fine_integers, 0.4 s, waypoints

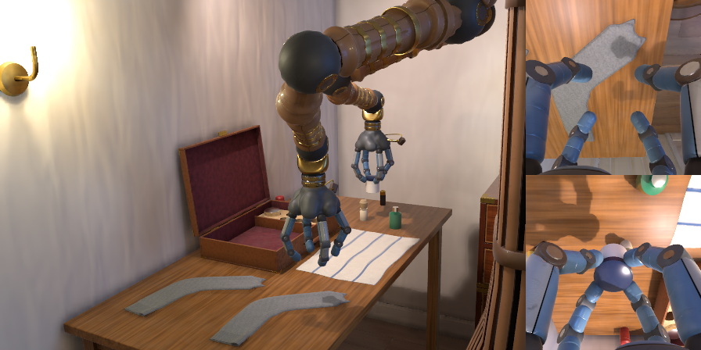R 425 -424 941, 1 0 -100, 80 60 0, 45, tips 0 -32 178, 31 0 179, 0 33 178, -33 0 179. L 406 302 929, 0 0 -100, -82 -58 0, 80, tips 0 50 179, 49 0 179, 0 -49 179, -49 0 179. Base. Camera -35 1590 1484, 40 -88 -25, -92 -40 -5
42465,-42380,94094,14059,28013,10,4486,0,-3168,17847,3140,-12,17896,-22,3278,17818,-3284,42,17860,40609,30171,92852,-27901,14414,76,7958,0,4984,17883,4937,12,17915,14,-4934,17869,-4948,20,17875,0,0,0

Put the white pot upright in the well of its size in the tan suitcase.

53033,-29997,94209,14043,28029,57,3039,0,-2200,17378,1497,-9,17209,13,1869,17222,-1761,27,17229,40626,30172,92858,-27901,14415,68,7932,0,4982,17924,4969,12,17923,14,-4885,17872,-4899,-4,17890,-11,-10,-1
